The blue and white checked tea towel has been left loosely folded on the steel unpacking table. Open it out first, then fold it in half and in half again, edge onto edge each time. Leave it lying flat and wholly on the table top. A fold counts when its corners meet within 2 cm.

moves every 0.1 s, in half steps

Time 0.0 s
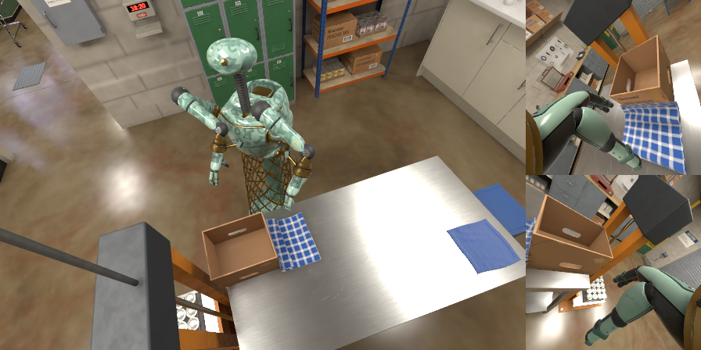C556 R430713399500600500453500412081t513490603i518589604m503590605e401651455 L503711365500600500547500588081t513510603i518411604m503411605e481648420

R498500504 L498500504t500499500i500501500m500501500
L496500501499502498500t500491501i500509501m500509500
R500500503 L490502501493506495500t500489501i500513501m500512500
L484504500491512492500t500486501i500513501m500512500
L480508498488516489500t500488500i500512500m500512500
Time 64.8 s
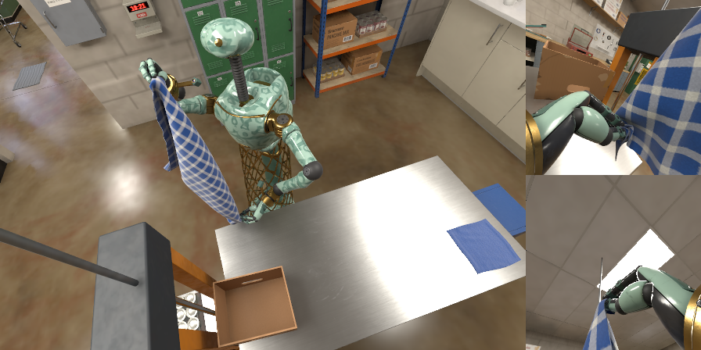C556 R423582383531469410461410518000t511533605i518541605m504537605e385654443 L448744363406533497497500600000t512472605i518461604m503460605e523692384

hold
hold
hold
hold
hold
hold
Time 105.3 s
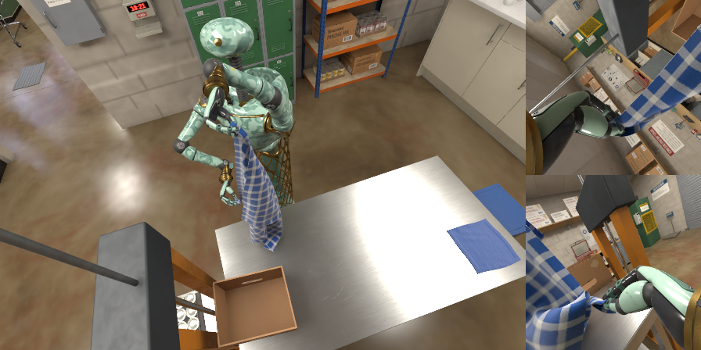C556 R440745381570529435432500427000t511534605i518542605m503538605e383705438 L470603354572515432569500573000t513466605i519457606m503462605e491631416

hold
hold
hold
hold
hold
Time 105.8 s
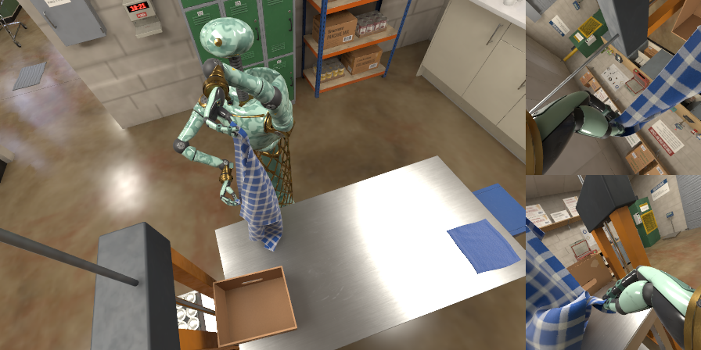C556 R440745381570529435432500427000t511534605i518542605m503538605e383705438 L470603354572515432569500573000t513466605i519457606m503462605e491631416

hold
hold
hold
hold
hold
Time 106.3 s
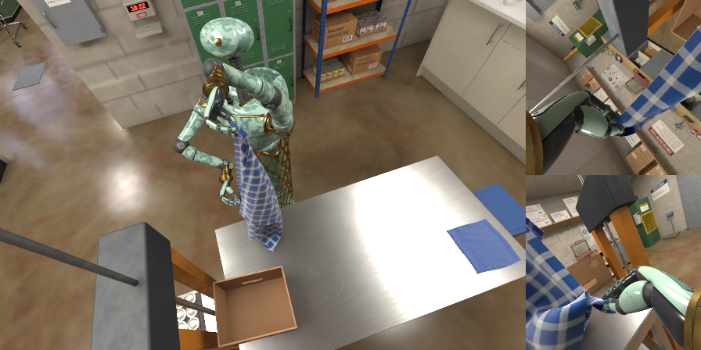C556 R440745381570529435432500427000t511534605i518542605m503538605e383705438 L470603354572515432569500573000t513466605i519457606m503462605e491631416

Rt504521491i498486493m501495497
R498500504t502506497i499499499m500508500
R497500505t501485500i500519501m499524501
R495500507t501476500i500525501m499533502
R496500508t501472500i500526499m499525500
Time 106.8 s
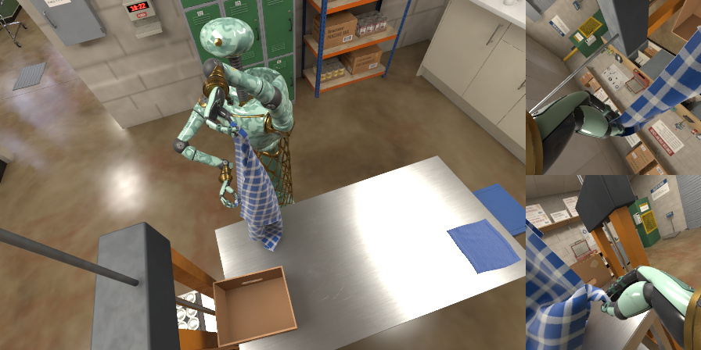C556 R440745381570529435432500427021t512524605i518556607m503558607e383704439 L470602354572515432569500573000t513466605i519457606m503462605e491631416

R495500509t500483499i500515498
R492500512t500493499i500506499
R490498513
R487498513
R487500513e487502513
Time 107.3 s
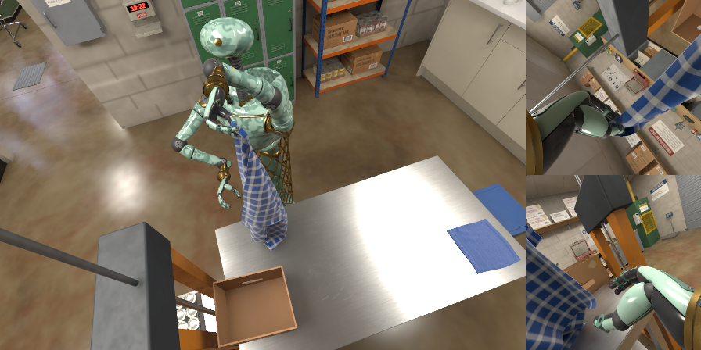C556 R437745384570529435432500427050t513508604i518571605m503571605e380704441 L470602354572515432569500573000t513466605i519457606m503462605e491631416

R490500513
R492500512
hold
hold
hold
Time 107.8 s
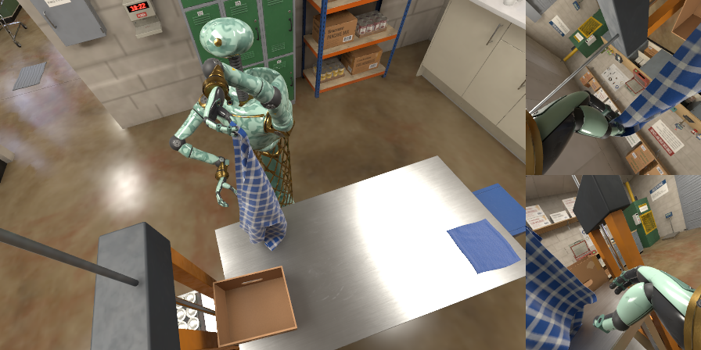C556 R435745386570529435432500427051t513508604i518571605m503571605e378704443 L470602354572515432569500573000t513466605i519457606m503462605e490631416

hold
hold
hold
hold
hold
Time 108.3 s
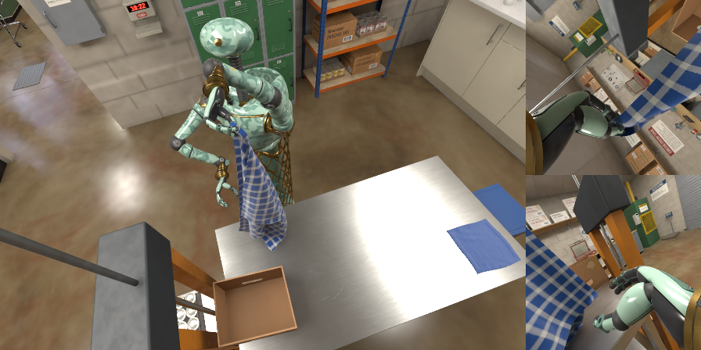C556 R435745386570529435432500427051t513508604i518571605m503571605e378704443 L470602354572515432569500573000t513466605i519457606m503462605e490631416

hold
hold
hold
hold
hold
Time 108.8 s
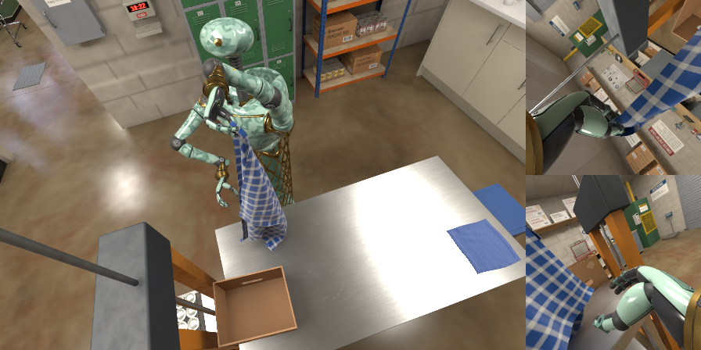C556 R435745386570529435432500427051t513508604i518571605m503571605e378704443 L470602354572515432569500573000t513466605i519457606m503462605e490631416

hold
hold
hold
hold
hold
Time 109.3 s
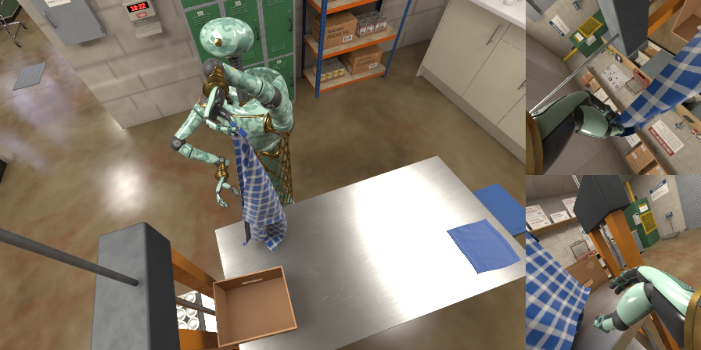C556 R435745386570529435432500427051t513508604i518571605m503571605e378704443 L470602354572515432569500573000t513466605i519457606m503462605e490631416

hold
hold
hold
hold
hold
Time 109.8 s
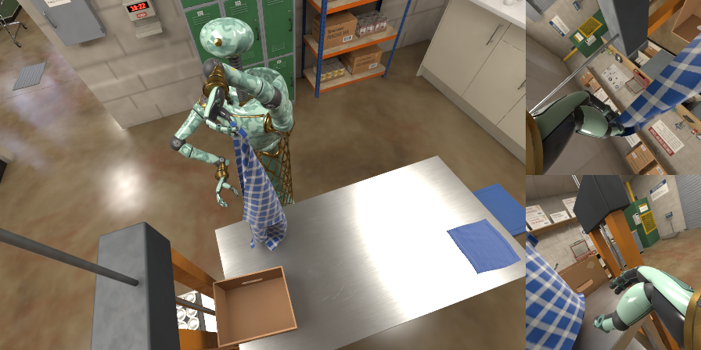C556 R435745386570529435432500427051t513508604i518571605m503571605e378704443 L470602354572515432569500573000t513466605i519457606m503462605e490631416

hold
hold
hold
hold
hold
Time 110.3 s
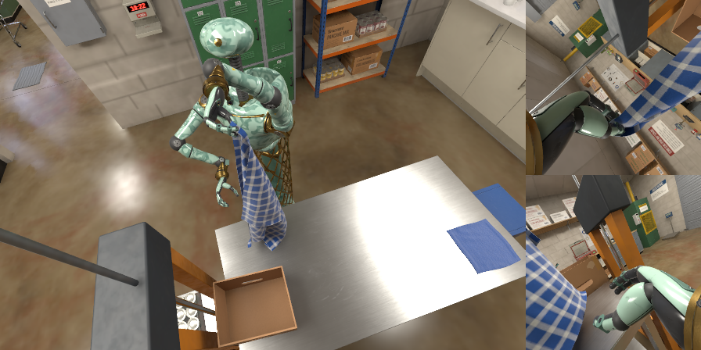C556 R435745386570529435432500427051t513508604i518571605m503571605e378704443 L470602354572515432569500573000t513466605i519457606m503462605e490631416

hold
hold
hold
hold
hold
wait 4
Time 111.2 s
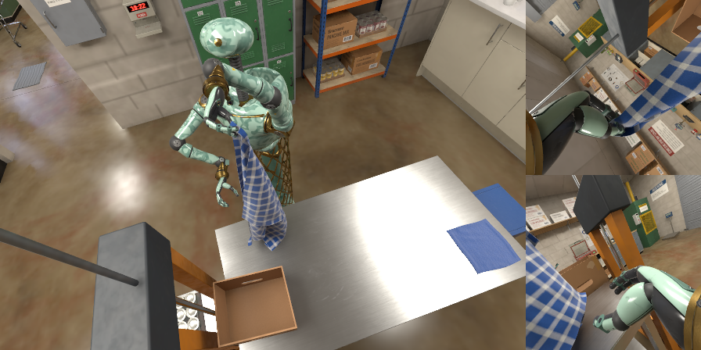C556 R435745386570529435432500427051t513508604i518571605m503571605e378704443 L470602354572515432569500573000t513466605i519457606m503462605e490631416

R498498504 L502494506496506498500
R494494508499498498500 L503486510493512495500
R489492512499496498500 L504480515492518494500
R483492514500494500500 L504474517489522493500
R479490515499492498500 L504468517488526492500
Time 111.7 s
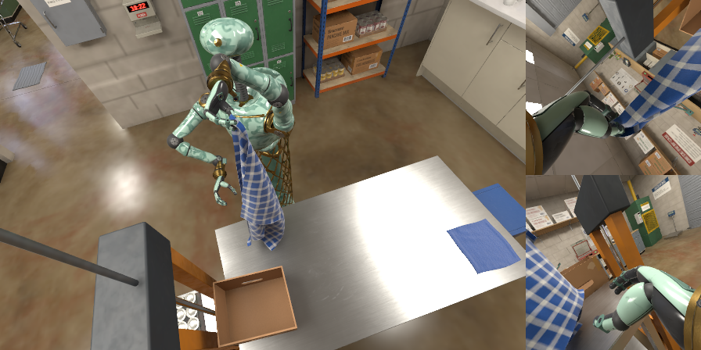C556 R433743388572529437434500425051t513508604i518571605m503571605e375702445 L470598356563507423577501563000t513466605i519457606m503462605e497630417

R477488514499492498500 L501466517487530490500e534504490
R480488514499492498500 L501470517487532490500e537508482
R483490514499494498500 L503476516488532492500e537510479
R486492512500494500500 L504480515488532495500e538514476
R491492508500494500500 L504486515487532497500e535518473
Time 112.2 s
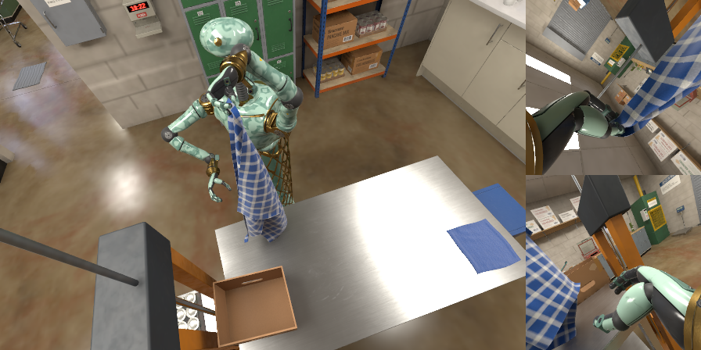C556 R427740391576527442439500421051t513508604i518571605m503571605e370697450 L469590359537493407593501537000t513465605i519457606m503462605e509632413

R494494508499494498500 L503490516490534498500e533522470
R494494508497494500500 L503492516490534498500e530522470
R494494508500494500500 L502492514492534499500e526522475
R494494508500494500500 L502492514492534499500e525522480
R494492508499494498500 L502492514489534499500e522522479
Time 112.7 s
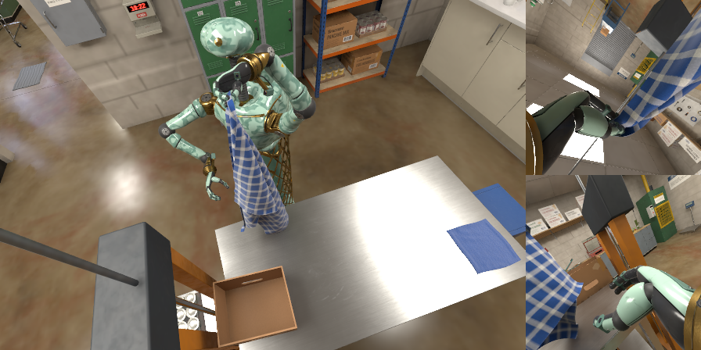C556 R425739393580527446444500417051t513508604i518571605m503571605e367694453 L469587362505484401600501505000t513466605i519457606m503462605e517637407

R494494508499494498500 L500492516489534499500
R494494508499494498500 L500494516492534499500
R495494507499494498500 L500496513492536499500
R497494505 L502496512493536501500
R497494505500496500500 L502498509496534501500
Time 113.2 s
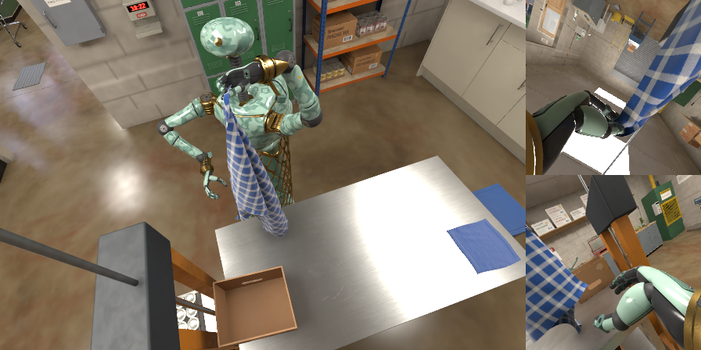C556 R424737394583525450448500414051t513508604i518571605m503571605e366692456 L468585365472475407596500471000t513466605i519457606m503462605e522643402

R499494506500494500500 L502500509496534501500
R501494504499494498500 L502500509496536501500
R501494504499494498500 L501500510497536503500
R501494504 L499500508497534503500
R499496506500496500500 L501500507494530502500
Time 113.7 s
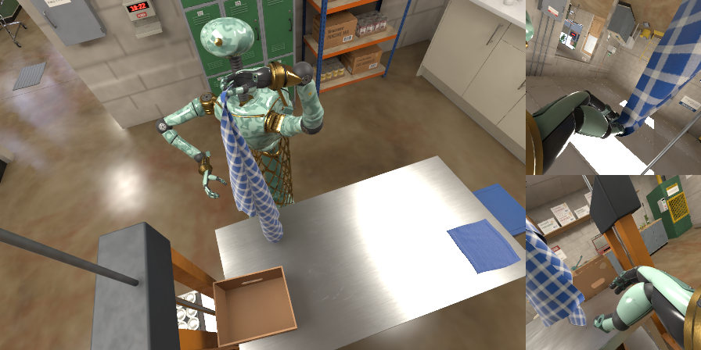C556 R424735395585525454452500412051t513508604i518571605m503571605e365691457 L468585367444471422581500441000t513466605i519457606m503462605e521646398

R499496506499496498500 L499500508496526501500
R501496504497496500500 L498500507498522501500
L498500507498518501500
R500498503500498500500 L498500507498512501500
L498500507498508501500
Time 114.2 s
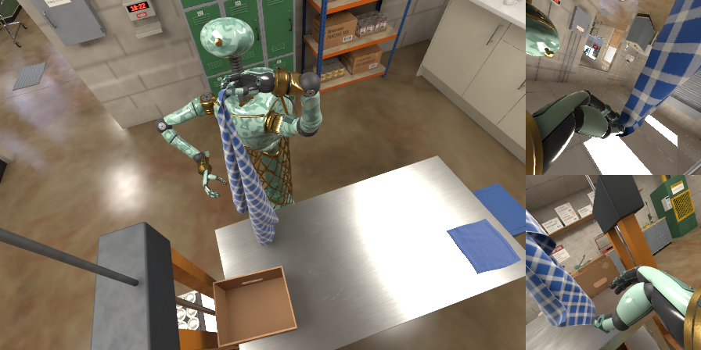C556 R424735395587524457455500411051t513508604i518571605m503571605e365690458 L467585368430469436568500427000t513466605i519457606m503462605e518646396

hold
hold
hold
hold
R499500506
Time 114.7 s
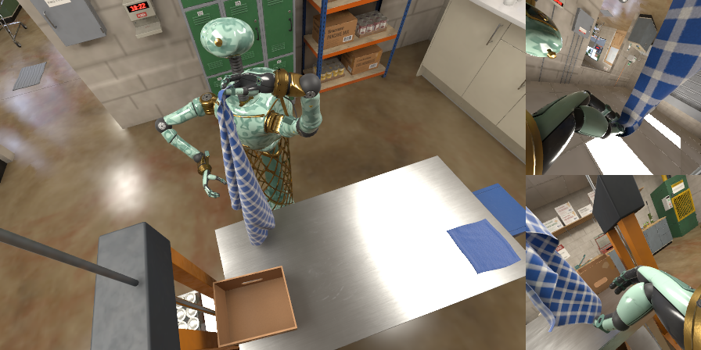C556 R424734395587524457455500410051t513508604i518571605m503571605e365690458 L467585368429468437567500425000t513466605i519457606m503462605e518646396

L497500505
R498498504
hold
L499500506
hold
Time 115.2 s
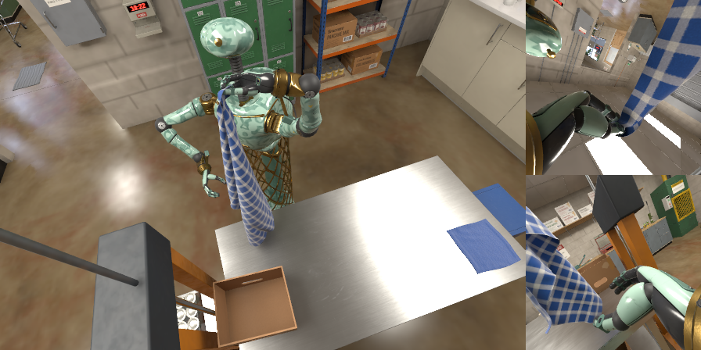C556 R424734395587524457455500410051t513508604i518571605m503571605e364690458 L467585368429468437567500426000t513466605i519457606m503462605e518646396

hold
hold
hold
hold
hold
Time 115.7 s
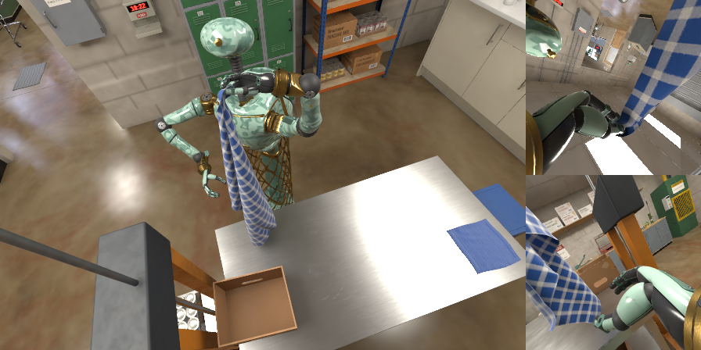C556 R424734395587524457455500410051t513508604i518571605m503571605e364690458 L467585368429468437567500426000t513466605i519457606m503462605e518646396

hold
hold
hold
hold
hold
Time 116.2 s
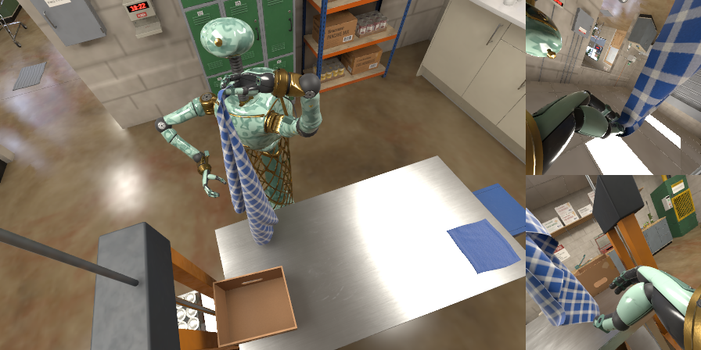C556 R424734395587524457455500410051t513508604i518571605m503571605e364690458 L467585368429468437567500426000t513466605i519457606m503462605e518646396

hold
hold
hold
hold
hold
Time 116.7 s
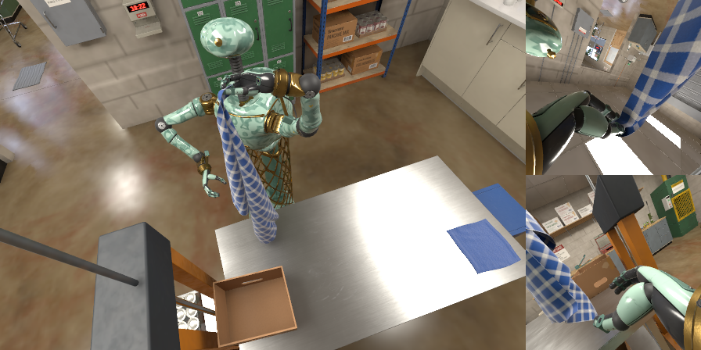C556 R424734395587524457455500410051t513508604i518571605m503571605e364690458 L467585368429468437567500426000t513466605i519457606m503462605e518646396

hold
hold
hold
hold
hold
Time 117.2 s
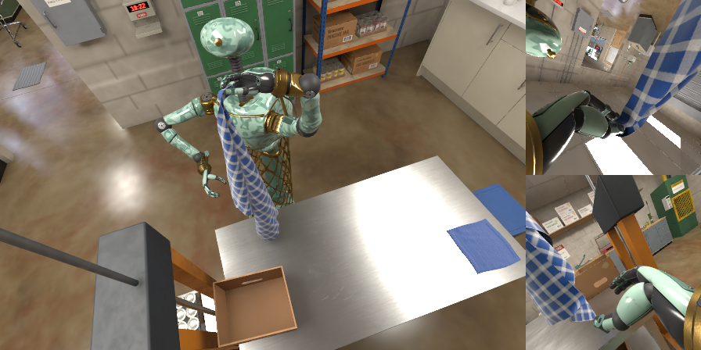C556 R424734395587524457455500410051t513508604i518571605m503571605e364690458 L467585368429468437567500426000t513466605i519457606m503462605e518646396

hold
hold
hold
hold
hold
R503500495499494498500t500504500i500499500m500499500
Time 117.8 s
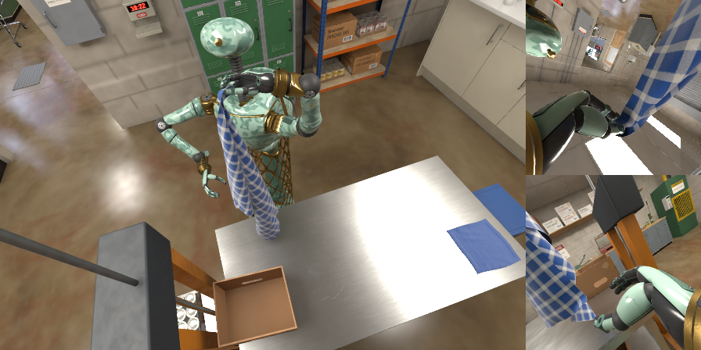C556 R424734395587524457455500410051t513508604i518571605m503571605e364690458 L467585368429468437567500426000t513466605i519457606m503462605e518646396

R508500485499486498500t501510500i500494500m500497500
R515500472500476497500t500504500i500498500m500499500
R518500459500468497500t500510499i499493499m500495499
R520500455499468498500t500497500i500501500m500499500
R520500455499468498500i500501500
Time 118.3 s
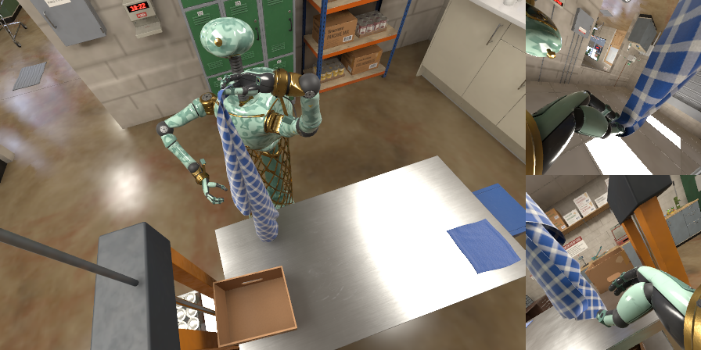C556 R428734386595522478478500402037t513517604i517565605m503567605e369689449 L467585368429468437567500426000t513466605i519457606m503462605e518646396

R523500455500466497500
R522498458500468497500
R517498467500474497500
R513498478500480497500
R510498487500486500500
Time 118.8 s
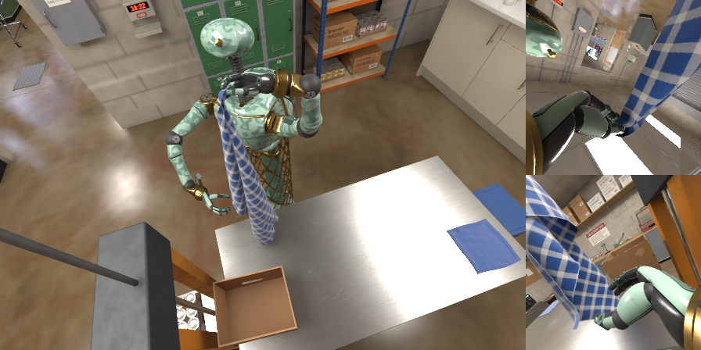C556 R434734376598520506506500400044t513511604i518567605m503568605e383689434 L468585368429468437567500426000t513466605i519457606m503462605e518646396

R505498493500492500500
R502498499
hold
hold
hold
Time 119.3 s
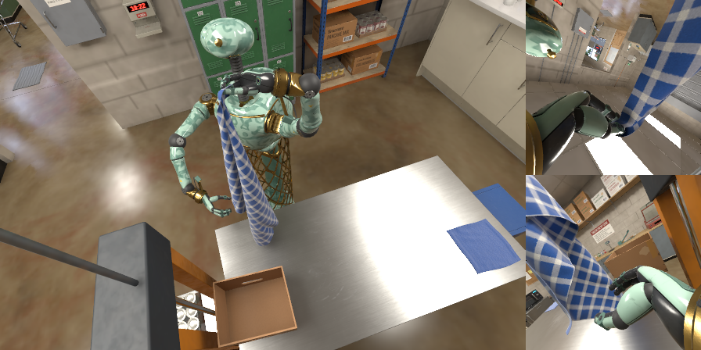C556 R435734374598519510510500401044t513511604i518567605m503568605e385690432 L467585368429468437567500426000t513466605i519457606m503462605e518646396

hold
hold
hold
hold
hold
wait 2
